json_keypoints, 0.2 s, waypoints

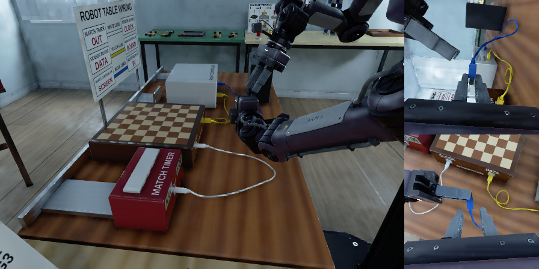R 412 -160 947, 45 21 -87, 42 -91 0, 30. L 451 -129 905, 22 -98 0, 0 0 -100, 12. Base. Camera 459 613 1216, 12 -86 -50, -99 -14 -1
{"right": {"points": [357.8, -184.8, 1051.2, 401.7, -137.3, 947.1, 422.7, -182.5, 947.2]}, "left": {"points": [425.1, -12.1, 906.1, 451.1, -129.2, 889.6, 451.3, -129.3, 921.4]}, "base": [0.0, 0.0, 0.000]}

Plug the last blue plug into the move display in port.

{"right": {"points": [358.6, -183.3, 1048.5, 402.5, -135.7, 944.4, 423.5, -180.9, 944.5]}, "left": {"points": [424.8, -12.0, 906.2, 450.9, -129.1, 895.7, 451.0, -129.2, 915.7]}, "base": [0.1, 0.0, 0.000]}
